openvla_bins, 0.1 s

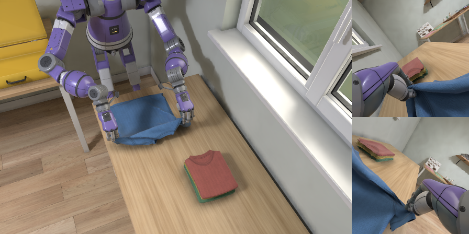R -286 93 1368, 3 74 67, 40 60 -69, 0, tips 13 49 123, 22 47 124, 3 54 128, -13 47 121. L 41 18 1399, 7 81 58, -41 -51 76, 0, tips 17 -39 125, 21 -52 126, 7 -50 125, -12 -47 122. Base. Camera 2013, 3 -63 -77

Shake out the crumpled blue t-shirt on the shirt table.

130 131 127 134 126 130 0 128 128 128 128 128 128 128 128 128 128 128 128 130 133 128 132 128 129 0 128 128 128 128 128 128 128 128 128 128 128 128 128 128 128
